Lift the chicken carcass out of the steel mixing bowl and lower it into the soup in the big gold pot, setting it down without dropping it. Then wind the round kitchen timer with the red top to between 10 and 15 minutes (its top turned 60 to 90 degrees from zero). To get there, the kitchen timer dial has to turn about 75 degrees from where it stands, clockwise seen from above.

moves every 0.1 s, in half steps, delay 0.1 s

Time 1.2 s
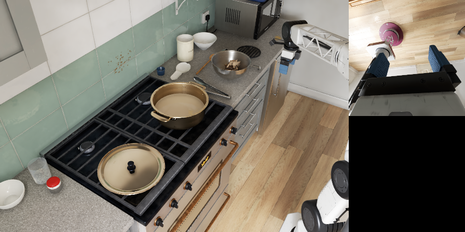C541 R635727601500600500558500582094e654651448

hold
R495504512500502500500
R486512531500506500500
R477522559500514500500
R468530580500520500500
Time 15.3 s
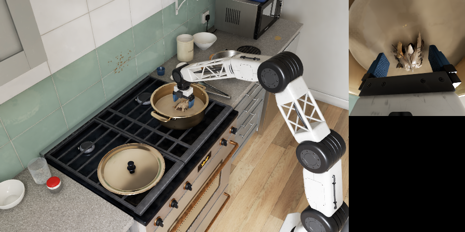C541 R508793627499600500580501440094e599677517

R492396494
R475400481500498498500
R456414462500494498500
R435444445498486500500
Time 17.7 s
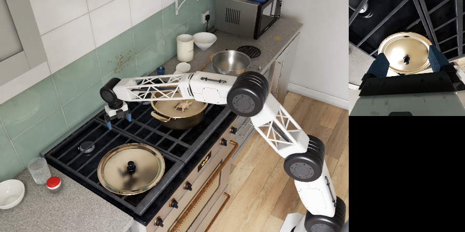C541 R425774557500600500583500556094e564684494

R429504442500462500500
R429506442500464500500
R429506440500464502500
R427508440500462500500
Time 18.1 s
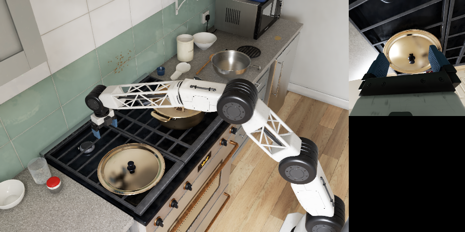C541 R410775545500600500565500576094e554690490

R425506438500462500500
R423512438500464500500
R421512434500464502500
R419520434500462500500
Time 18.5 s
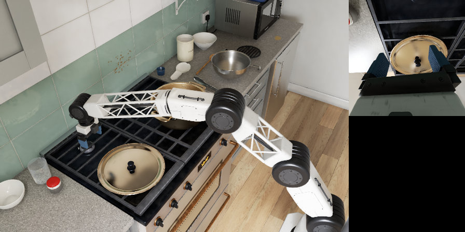C541 R395776532500600501542500591094e543697487

R417524432500462500500
R417532432498464500500
R417534430498468502500
R417542434500470502500
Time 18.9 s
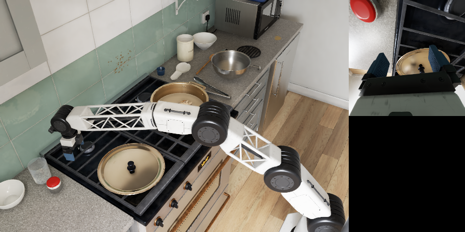C541 R378782518500600500517500599094e530709482

R419546434500472502500
R425548438500476500500
R433546443500482500500
R448538459500490500500
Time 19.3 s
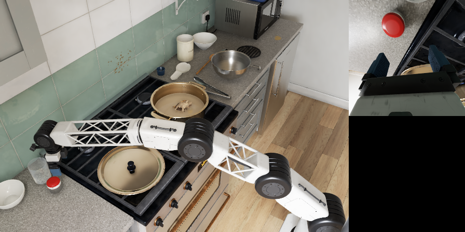C541 R362791504500600500498500600094e516724477

R465526472
R483512485
R494506496500500502500
hold
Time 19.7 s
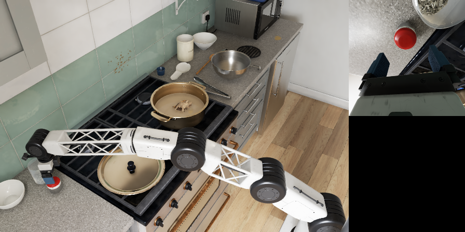C541 R355796499500600500495500600094e509734474

hold
hold
R500500500
R498502500
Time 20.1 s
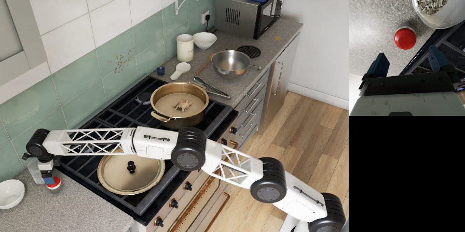C541 R355796499499600500495500600094e510734474

R492516498
R484532495
R484544493
R490550496
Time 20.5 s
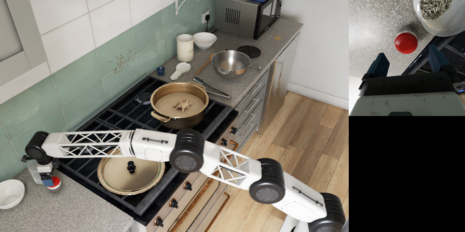C541 R353800499499600500495500600094e508737474

R496546498
R498538500
R500528500
R500526500
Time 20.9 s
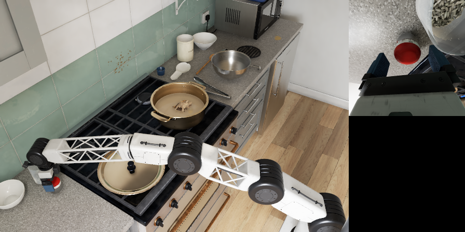C541 R352809498499600500495500600094e506740474

R500514500
R500506500
hold
hold
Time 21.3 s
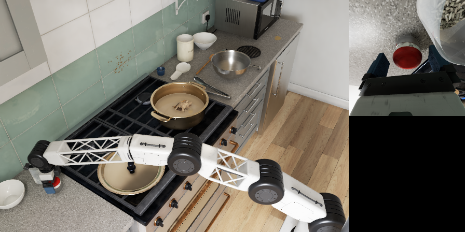C541 R352811498499600500495500600094e506741474

R500500500500500500491
hold
hold
hold
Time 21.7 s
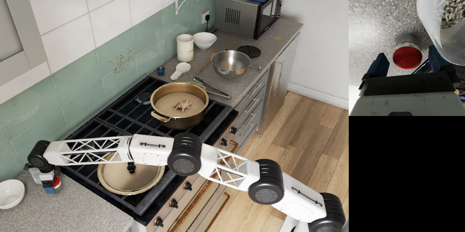C541 R352811498499600500495500600094e506741474

hold
R500500500500500500491
hold
R500500500500500500491
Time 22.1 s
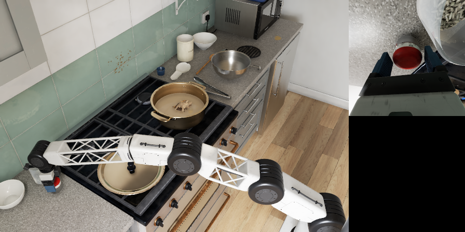C541 R352811498499600500495500600076e506741474

hold
R500500500500500500491
hold
R500500500500500500491
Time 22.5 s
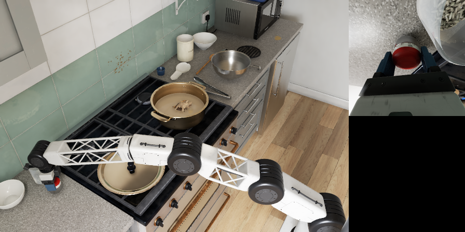C541 R352811498499600500495500600061e506741474

hold
hold
R500504500
R500510500
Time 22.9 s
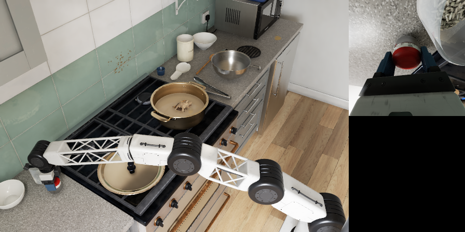C541 R352811498499600500495500600061e506741474

R500512500500508500500
R500514500500520500500
R500514500500534500500
R500514502500544500500
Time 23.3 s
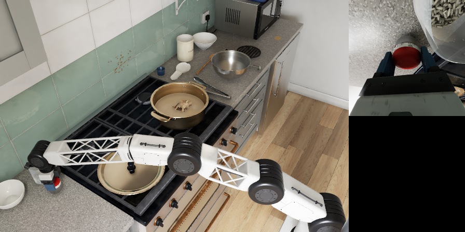C541 R352811498499600500505500600061e506741474

R500514502500554500500
R500514502500560500500
R500514502500566500500
R500514502500568500500
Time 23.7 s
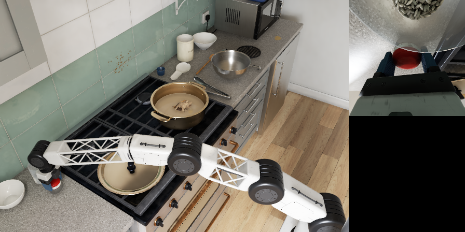C541 R352811498499600500548500588061e506741474

R500514502500568500500
R502514502500568498500
R502514500500564498500
R502514500500558500500
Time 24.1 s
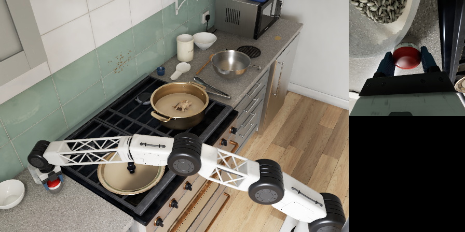C541 R352811498499600500583500556061e506741474

R502514500500550498500
R502514502500542498500
R502514500500530500500
R502514500500516498500
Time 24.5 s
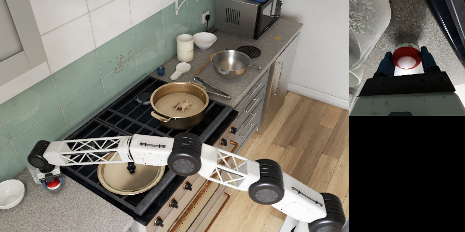C541 R352811499499600500595501531061e506741474

hold
hold
R500500500500500500500
hold
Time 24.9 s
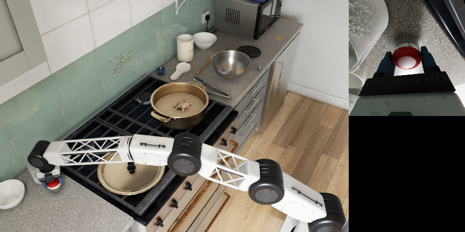C541 R352811499499600501596500527061e506741474

hold
hold
R500500500500500500533
hold
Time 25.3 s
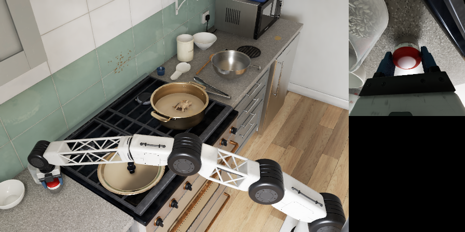C541 R352811499499600501596500527061e506741474

hold
hold
hold
hold
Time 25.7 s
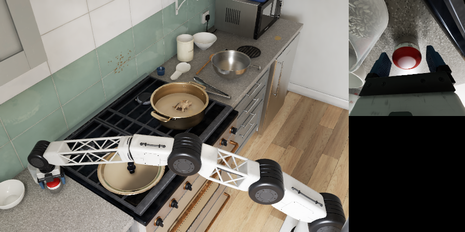C541 R352811499499600501596500527091e506741474

hold
R500492500
R500480500
R500456500
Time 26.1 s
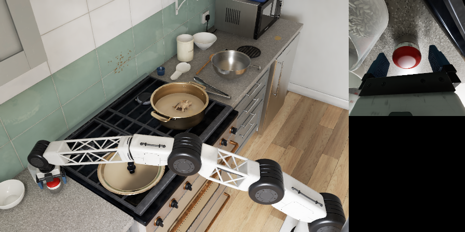C541 R353810499499600501596500527094e506741474

R500436500
R506418500
R514408499
R526410495
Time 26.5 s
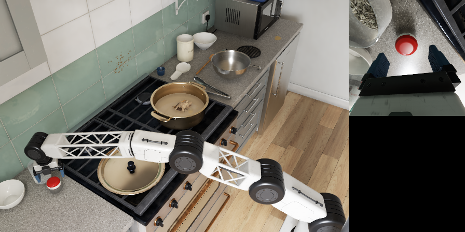C541 R353796499499600501596500527094e507738474

R534424494
R534444494
R528464495
R516484497500500498500
